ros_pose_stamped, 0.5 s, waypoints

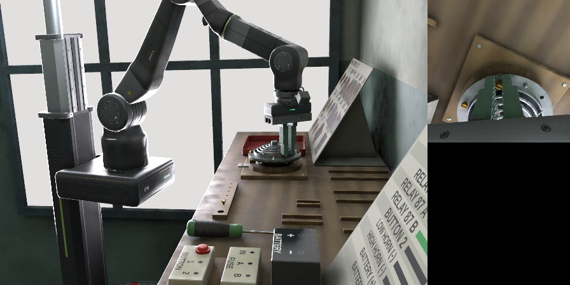R 612 -96 73, 0 0 -100, -73 -69 0, 8. Base. Camera 893 -1253 378, -38 90 -23, 92 38 -4
pose: {position: {x: 0.6120, y: -0.0960, z: 0.0732}, orientation: {x: 0.919, y: -0.395, z: 0.000, w: 0.000}}
gripper: {position: 0.0077}
base: {forward: 0.0000, left: 0.0000, turn_left: 0.000}

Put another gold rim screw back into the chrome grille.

pose: {position: {x: 0.6119, y: -0.0956, z: 0.0698}, orientation: {x: 0.919, y: -0.395, z: 0.000, w: 0.001}}
gripper: {position: 0.0000}
base: {forward: 0.0001, left: -0.0001, turn_left: 0.000}
